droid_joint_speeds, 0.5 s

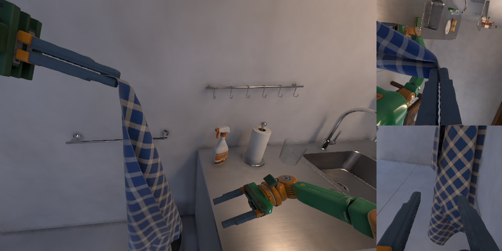R joints 89 60 -122 75 0 78 -119, 347 -126 1120, -12 97 -23, 99 12 -1, 54. L joints 130 22 -32 20 110 -116 -111, 358 93 1503, 7 -92 -38, 32 -34 88, 2. Torso joints 931. Head -5 28. Camera 145 -9 1528, 88 -8 -47, -9 -100 0

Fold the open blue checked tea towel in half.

[-0.21, -0.16, 0.13, 0.45, 0.08, -0.56, -0.10, 0.60, 0.00, 0.00, 0.00, 0.00, 0.00, 0.00, 0.00, 0.96, 0.000, 0.00, 0.00]
